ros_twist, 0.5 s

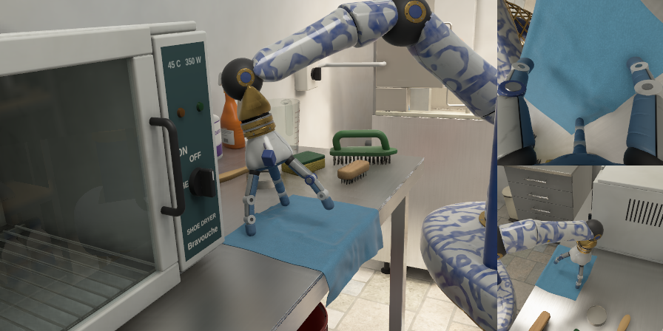R 98 478 25, -20 -23 -95, 63 71 -30, 142, tips 0 -82 147, 72 40 146, -73 41 146. Camera -704 714 374, 93 -20 -30, -23 -97 -7

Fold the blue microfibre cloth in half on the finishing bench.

twist: {linear: {x: 0.001, y: 0.001, z: 0.000}, angular: {x: 0.00, y: 0.00, z: 0.00}}
gripper: {position: 0.134}
thumb: {thumb_x: 0.000, thumb_y: 0.000, thumb_z: 0.000}
index: {index_x: -0.004, index_y: 0.001, index_z: 0.001}
middle: {middle_x: 0.003, middle_y: 0.000, middle_z: 0.000}
